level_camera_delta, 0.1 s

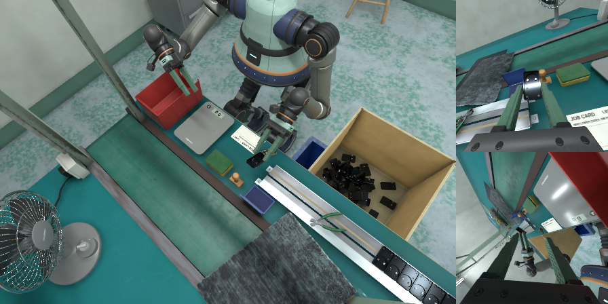R -204 754 636, 51 57 -65, 26 61 75, 58. L 42 840 407, -57 48 -66, -66 21 72, 38. Camera 964, -8 89 45, 100 9 0

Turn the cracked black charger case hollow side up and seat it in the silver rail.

R482495528500505500500 L514506489510482503462
